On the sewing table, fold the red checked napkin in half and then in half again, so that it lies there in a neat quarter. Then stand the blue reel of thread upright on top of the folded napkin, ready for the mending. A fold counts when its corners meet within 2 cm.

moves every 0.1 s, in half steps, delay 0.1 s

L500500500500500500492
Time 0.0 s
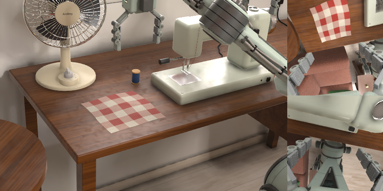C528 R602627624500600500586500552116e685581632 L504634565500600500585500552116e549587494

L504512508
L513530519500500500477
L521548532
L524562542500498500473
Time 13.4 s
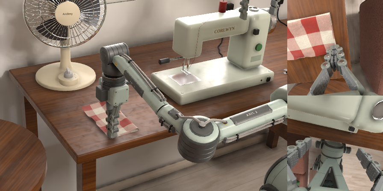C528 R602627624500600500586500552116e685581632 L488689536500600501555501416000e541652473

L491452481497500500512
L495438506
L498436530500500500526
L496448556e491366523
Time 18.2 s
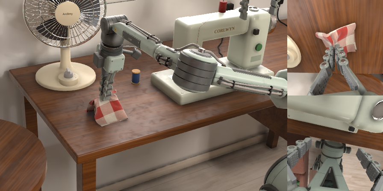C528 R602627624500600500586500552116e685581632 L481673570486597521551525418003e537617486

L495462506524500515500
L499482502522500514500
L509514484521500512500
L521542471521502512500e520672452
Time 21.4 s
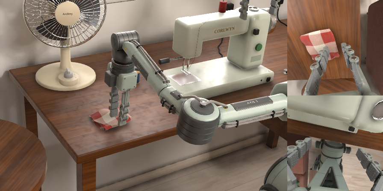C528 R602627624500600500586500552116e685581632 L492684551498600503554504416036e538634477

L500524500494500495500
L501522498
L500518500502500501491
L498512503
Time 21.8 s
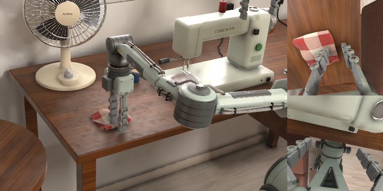C528 R602627624500600500586500552116e685581632 L493689551500600500554500416036e537632479

L495506506500500500482
L494504508
L494504508500500500473
L495504506
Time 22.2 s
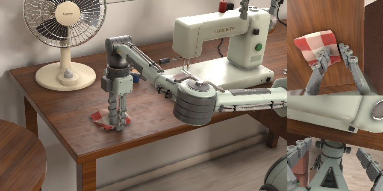C528 R602627624500600500586500552116e685581632 L492689553500600500555500416027e537630480

L495506506500500500479
L494504508
L494504508
L495506506
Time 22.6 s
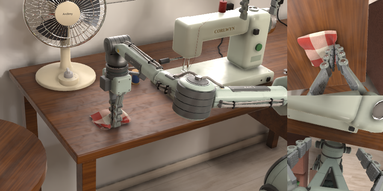C528 R602627624500600500586500552116e685581632 L490690554500600500555500416002e536628482

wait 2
L500504500
L499498502
L498486503
L493464510506500505500
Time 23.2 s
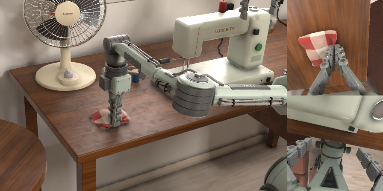C528 R602627624500600500586500552116e685581632 L490689555500600500555500416002e536627483

L490444517513500509500
L484434525516500512500
L479434532516500512500
L473440540519500511500
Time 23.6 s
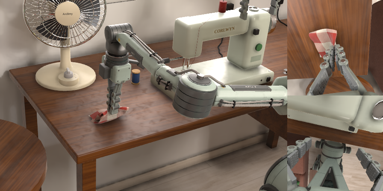C528 R602627624500600500586500552116e685581632 L487677559493599510554512417002e537625482

L468446548519500511500e497486515
L467460553516500512500e496484519
L467472553516500512500e496476522
L469482546513500509500e498476523
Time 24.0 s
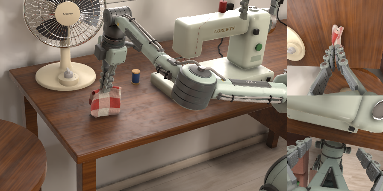C528 R602627624500600500586500552116e685581632 L480667570485596523552527419002e536620487

L475492538510500507500e496486522
L486500522
hold
hold
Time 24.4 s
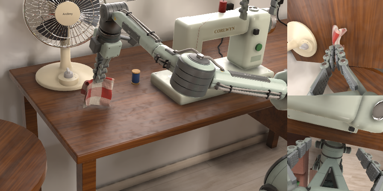C528 R602627624500600500586500552116e685581632 L476665577481594528551534421002e535618490

hold
hold
hold
hold
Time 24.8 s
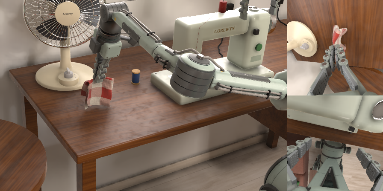C528 R602627624500600500586500552116e685581632 L476665577481594528551534421002e535618490

hold
hold
hold
hold
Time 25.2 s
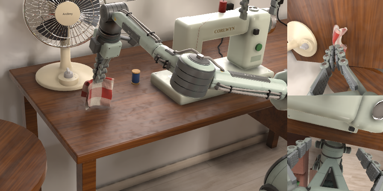C528 R602627624500600500586500552116e685581632 L476665577481594528551534421002e535618490

hold
hold
hold
hold
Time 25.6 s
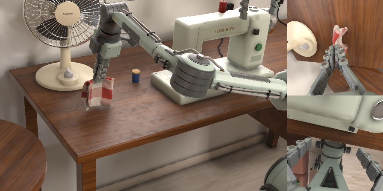C528 R602627624500600500586500552116e685581632 L476665577481594528551534421002e535618490

hold
hold
hold
hold
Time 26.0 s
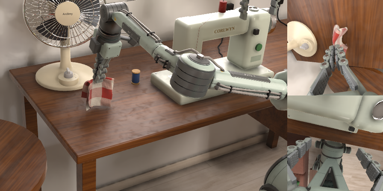C528 R602627624500600500586500552116e685581632 L476665577481594528551534421002e535618490

hold
hold
hold
hold
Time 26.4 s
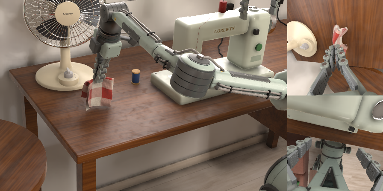C528 R602627624500600500586500552116e685581632 L476665577481594528551534421002e535618490

hold
hold
hold
hold
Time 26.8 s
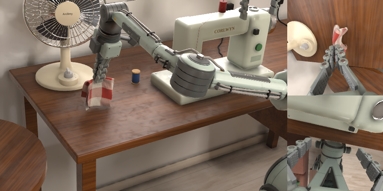C528 R602627624500600500586500552116e685581632 L476665577481594528551534421002e535618490

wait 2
L516500502499484487500
L536500501496464472500
L552500503491450461500
L561500505491440454500
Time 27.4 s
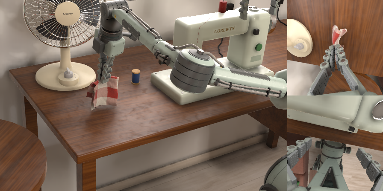C528 R602627624500600500586500552116e685581632 L483665577493597522573520435002e535615494

L565500505489434450500
L568500505490434449500
L567498507490434449500
L565500505490434449500
